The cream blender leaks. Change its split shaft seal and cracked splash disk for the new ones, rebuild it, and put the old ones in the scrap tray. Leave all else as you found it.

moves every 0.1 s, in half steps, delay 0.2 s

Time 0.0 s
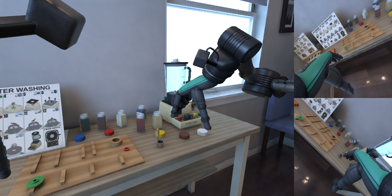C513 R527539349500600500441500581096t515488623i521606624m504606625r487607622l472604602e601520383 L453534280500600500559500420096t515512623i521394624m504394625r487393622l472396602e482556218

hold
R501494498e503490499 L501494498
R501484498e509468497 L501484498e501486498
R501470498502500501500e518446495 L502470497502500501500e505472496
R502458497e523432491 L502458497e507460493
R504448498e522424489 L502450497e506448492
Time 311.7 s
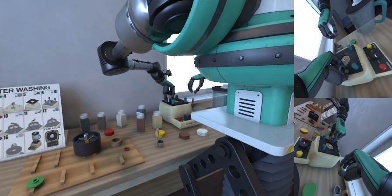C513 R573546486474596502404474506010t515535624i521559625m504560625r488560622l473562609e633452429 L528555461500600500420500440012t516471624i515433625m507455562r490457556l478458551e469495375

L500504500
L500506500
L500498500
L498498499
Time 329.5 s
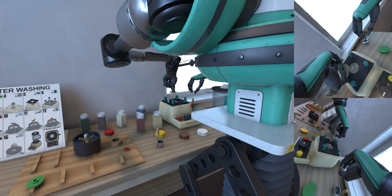C513 R573546486474596502404474506010t515535624i521559625m504560625r488560622l473562609e633452429 L529542457500600501500501400004t518467606i519439607m506456564r490458557l479458552e465489374

L418504424498490499500e427494426
L418502424500492500500e434488420
L420502426497492501500e440488418
L420504426497492501500e448488413
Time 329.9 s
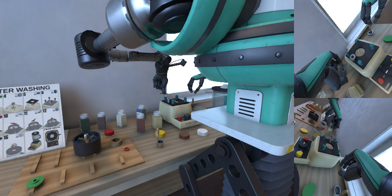C513 R573546486474596502404474506010t515535624i521559625m504560625r488560622l473562609e633453429 L515542444500600500506500400004t518467606i519439607m506456564r490458557l479458552e450488359

L420508426497490501500e453488409
L421504428499490502500
L421502431498492499500
L419502430498492499500
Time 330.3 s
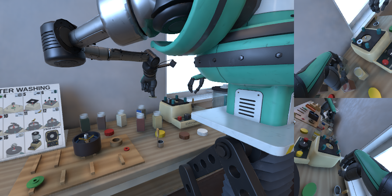C513 R573546486474596502404474506010t515535624i521559625m504560625r488560622l473562609e633452429 L497543427500600500513500401004t518467606i519439607m506456564r490458557l479458552e441485341

L419502430498490499500
L421504428499490502500
L421504428499492502500
L421504428499492502500
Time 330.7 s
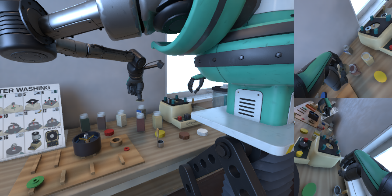C513 R573546486474596502404474506010t515535624i521559625m504560625r488560622l473562609e633452429 L483544415500600500518500402004t518467606i519439607m506456564r490458557l479458552e437481319

L419504430500490500500
L419506430498490499500
L419508430498490499500
L421508428500490500500
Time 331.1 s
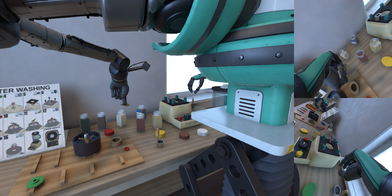C513 R573546486474596502404474506010t515535624i521559625m504560625r488560622l473562609e633452429 L466545400500600500524500403004t518467606i519439607m506456564r490458557l479458552e439474298

L422512427500490500500e536470420
L423514428499490502500
L425514429499490502500
L425516429498490499500
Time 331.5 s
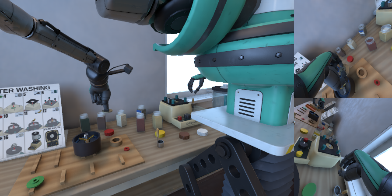C513 R573546486474596502404474506010t515535624i521559625m504560625r488560622l473562609e633453429 L450547386500600500531500405004t518467606i519439607m506456564r490458557l479458552e446468282

L425520429498490499500
L426520432500488500500
L423522432500488500500e523482474
L421522431500490500500e518484481
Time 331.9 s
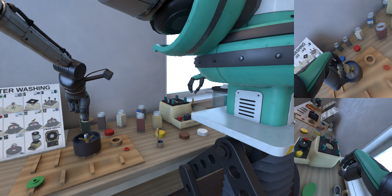C513 R573546486474596502404474506010t515535624i521559625m504560625r488560622l473562609e633452429 L436550371500600499537499407004t518467606i519439607m506456564r490458557l479458552e452462274

L423528432500490500500
L428542431499488502500
L442560440499490502500
L456574455
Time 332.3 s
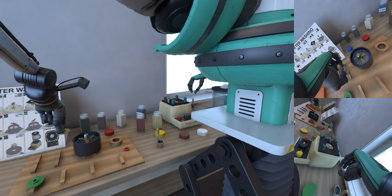C513 R573546486474596502404474506010t515535624i521559625m504560625r488560622l473562609e633452429 L420556357500600499545499410004t518467606i519439607m506456564r490458557l479458552e455459271

L473578472500498500500
L487568486
L495550497
L497534498
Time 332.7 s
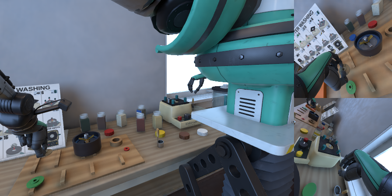C513 R573546486474596502404474506010t515535624i521559625m504560625r488560622l473562609e633452429 L412572349501600499548499412004t518467606i519439607m506456564r490458557l479458552e450463276

L498524496
L498516499
L498512499
L498508499
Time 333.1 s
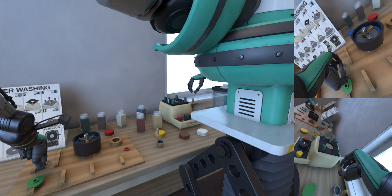C513 R573546486474596502404474506010t515535624i521559625m504560625r488560622l473562609e633452429 L412578349500600499548499412004t518467606i519439607m506456564r490458557l479458552e449468277

L501506498
hold
hold
L500498500
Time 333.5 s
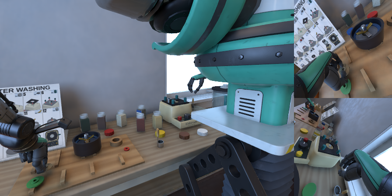C513 R573546486474596502404474506010t515535624i521559625m504560625r488560622l473562609e633452429 L412579348500600499548499412004t518467606i519439607m506456564r490458557l479458552e449469277

hold
hold
L500500500500498500500
L500500500500494500500t501496499i500503499
L500500500500490500500
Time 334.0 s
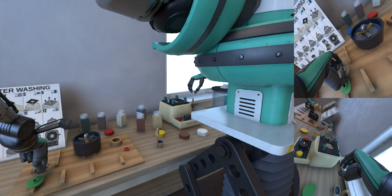C513 R573546486474596502404474506010t515535624i521559625m504560625r488560622l473562609e633452429 L412579348500600499548499412004t518467606i519439607m506456564r490458557l479458552e449469277

L500502500500484500500
Re500500500 L502504501500478500500e521538473
L501504503502476501500
L501502503502476501500
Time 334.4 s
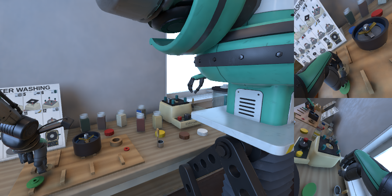C513 R573546486474596502404474506010t515535624i521559625m504560625r488560622l473562609e633452429 L412580349500600499557499418004t518466606i518439608m506456564r490458557l479458552e452474273

L501502503500474500500e507518493
L501502503500474500500e500508500
L501504503500474500500e498504503
L499502502500474500500e497506505
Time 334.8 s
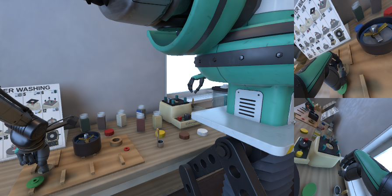C513 R573546486474596502404474506010t515535624i521559625m504560625r488560622l473562609e633453429 L412581349500600500572500431004t518466606i518439608m506456564r490458557l479458552e454479271

L500502500500476500500e493500510
L499508497499484502500e490498510
L497506501e489494512
L500510500e490494510
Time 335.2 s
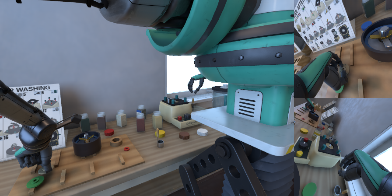C513 R573546486474596502404474506010t515535624i521559625m504560625r488560622l473562609e633452429 L411581349500600500581500442004t518466606i518439608m506456564r490458557l479458552e453479272

L501506503
hold
L500504500e494496508
Le495496507
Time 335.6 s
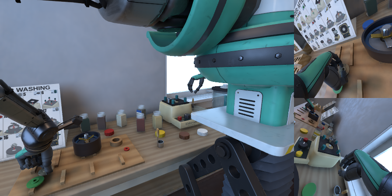C513 R573546486474596502404474506010t515535624i521559625m504560625r488560622l473562609e633452429 L411583350500600499581500442004t518466606i518439608m506456564r490458557l479458552e451479274

hold
hold
hold
hold
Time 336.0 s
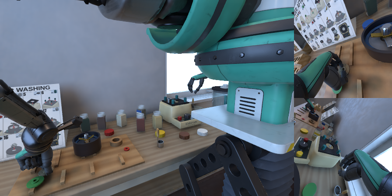C513 R573546486474596502404474506010t515535624i521559625m504560625r488560622l473562609e633452429 L411583350499600500581500442004t518466606i518439608m506456564r490458557l479458552e451478275

hold
L501500498
L500502500i501504498e493492507
L502504501e489490512
Le492492512
L500502500
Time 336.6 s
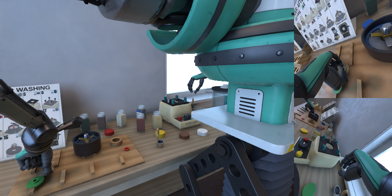C513 R573546486474596502404474506010t515535624i521559625m504560625r488560622l473562609e633453429 L412584350500600499581500442004t518466607i518439608m506456564r490458557l479458552e450477276

hold
L501504498e492494509
L500504500t501498499i500503499m500500501r499500501l500500501
L502506501t500498499i500502499m500500502r500500502l500501502
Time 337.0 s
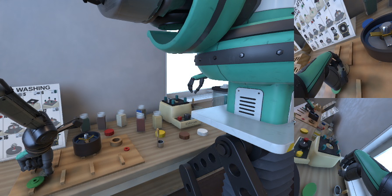C513 R573546486474596502404474506010t515535624i521559625m504560625r488560622l473562609e633452429 L412584349499600500582500442004t518466607i519439607m506456564r490458557l479458552e449476277

L500498500m500500503r500500502
Lr500500502l501501502
hold
hold
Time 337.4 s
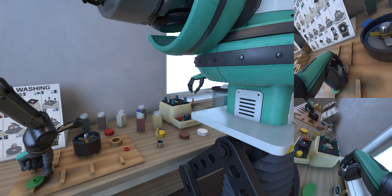C513 R573546486474596502404474506010t515535624i521559625m504560625r488560622l473562609e633452429 L412584350500600500581500442004t518467607i518440607m506456567r490458559l479460554e449475278

hold
hold
Lt500499499
Lt500499500i500501500
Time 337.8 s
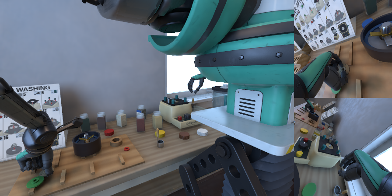C513 R573546486474596502404474506010t515535624i521559625m504560625r488560622l473562609e633452429 L412584350500600499581500442004t518467607i518439607m506456567r490458560l479460555e449475278

Lt500501500i500499500
Lt500502500i500498500
Lt500503500i500497500
Lt499506500i499495500m500501503r500500502l500500502
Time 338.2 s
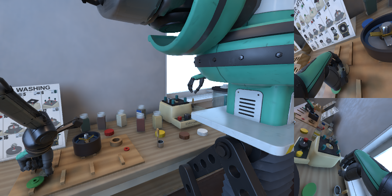C513 R573546486474596502404474506010t515535624i521559625m504560625r488560622l473562609e633452429 L412584350500600500581500442005t518468606i518439607m506456567r490458560l479460555e449475278

Lm500501505r500502503l500501503
Li499497500m500500505r500502503
Lt500501500m500500504r500501503l500501502
L502498501l500500502
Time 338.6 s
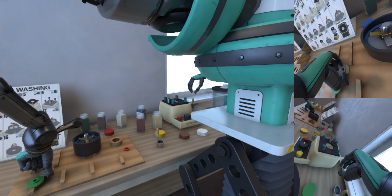C513 R573546486474596502404474506010t515535624i521559625m504560625r488560622l473562609e633452429 L412584350500600500581500442013t517473606i517434607m506457572r490460563l479461557e449475278

Lr500500502
Ll500500501
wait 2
L500498500e498492503
L500496500e495492504
